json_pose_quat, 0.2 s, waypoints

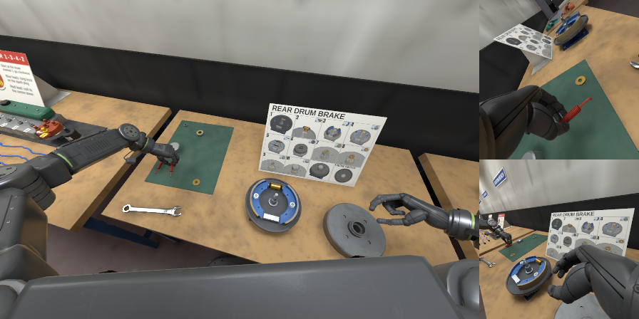R 233 -371 221, -5 76 -64, 100 7 0, 19, tips 12 23 104, 20 55 105, 6 55 105, -8 33 56, -18 33 50. L 531 273 63, 0 1 -100, -10 99 1, 7, tips 13 -29 104, 20 -48 105, 5 -48 105, -8 -34 48, -18 -34 44. Base. Head -3 54. Camera 125 -4 644, 58 -3 -81, -5 -100 0
{"right": {"position": [0.233, -0.371, 0.221], "rotation": [0.310, -0.619, -0.661, -0.288], "gripper": 0.019, "thumb": [0.012, 0.023, 0.104], "index": [0.020, 0.055, 0.105], "middle": [0.006, 0.055, 0.105], "ring": [-0.008, 0.033, 0.056], "little": [-0.018, 0.033, 0.050]}, "left": {"position": [0.531, 0.273, 0.063], "rotation": [0.001, -0.053, 0.999, 0.003], "gripper": 0.007, "thumb": [0.013, -0.029, 0.104], "index": [0.020, -0.048, 0.105], "middle": [0.005, -0.048, 0.105], "ring": [-0.008, -0.034, 0.048], "little": [-0.018, -0.034, 0.044]}, "base": [0.000, 0.000, 0.000], "head": [-0.051, 0.950]}

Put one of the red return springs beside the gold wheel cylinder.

{"right": {"gripper": 0.020, "thumb": [0.012, 0.022, 0.104], "index": [0.019, 0.054, 0.105], "ring": [-0.009, 0.034, 0.056]}, "left": {"position": [0.516, 0.234, 0.113], "rotation": [0.000, -0.085, 0.996, -0.001], "gripper": 0.000, "thumb": [0.014, -0.039, 0.102], "index": [0.019, -0.043, 0.104], "middle": [0.005, -0.043, 0.103], "little": [-0.018, -0.034, 0.043]}}
